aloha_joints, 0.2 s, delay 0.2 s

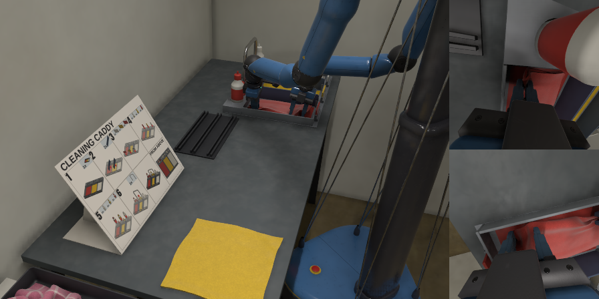R joints -39 7 78 0 -75 -91, 409 55 851, 12 10 -99, 75 64 16, 39. L joints 0 13 68 12 -72 38, 546 170 851, 17 -20 -96, 63 -73 27, 8. Torso joints 831. Base. Camera -764 1094 1708, 71 -42 -56, -51 -86 0
[-0.001, 0.231, 1.189, 0.214, -1.248, 0.656, 0.09, -0.687, 0.114, 1.359, 0.004, -1.314, -1.590, 0.42, 0.831, 0.000, 0.000, 0.000]

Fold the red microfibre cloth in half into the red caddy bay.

[-0.001, 0.231, 1.187, 0.212, -1.246, 0.657, 0.09, -0.686, 0.108, 1.361, 0.005, -1.309, -1.591, 0.42, 0.831, 0.000, 0.000, 0.000]
